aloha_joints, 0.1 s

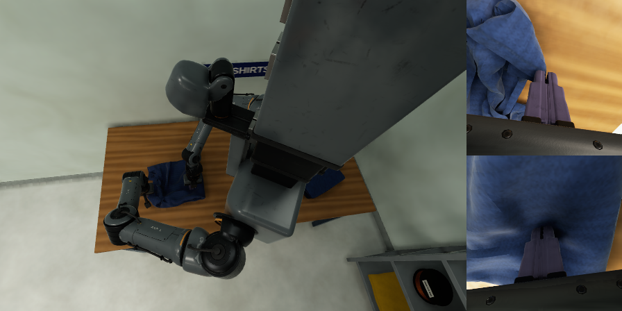R joints 59 20 -118 89 -36 -27 23, 342 -48 22, 8 19 -98, -80 -58 -18, 2. L joints 73 10 -123 63 -46 -8 94, 535 98 73, 16 -1 -99, 80 59 12, 2. Torso joints 609. Base. Camera 55 273 1271, 10 -44 -89, -93 -37 8
[1.272, 0.170, -2.147, 1.107, -0.796, -0.139, 1.647, 0.02, 1.030, 0.353, -2.063, 1.546, -0.633, -0.475, 0.397, 0.02, 0.609, 0.000, 0.000, 0.000]

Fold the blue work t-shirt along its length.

[1.274, 0.173, -2.150, 1.106, -0.791, -0.151, 1.644, 0.01, 1.023, 0.350, -2.067, 1.538, -0.627, -0.474, 0.393, 0.06, 0.609, 0.000, 0.000, 0.000]
